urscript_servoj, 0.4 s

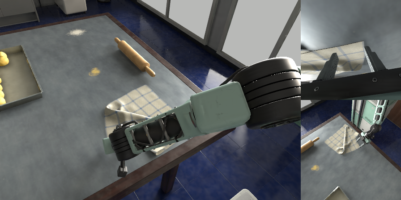R joints -80 72 -28 74 -17 35 100, 609 396 28, 57 -15 -81, 25 97 0, 60. Torso joints 686. Camera 199 568 665, 58 -42 -69, -55 -84 5
servoj([-1.3977, 1.2563, -0.4845, 1.2834, -0.2899, 0.6120, 1.7377])
rq_move(117)
set_torso([0.686])

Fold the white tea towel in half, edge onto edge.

servoj([-1.3954, 1.2810, -0.4836, 1.2674, -0.2864, 0.6075, 1.7444])
rq_move(136)
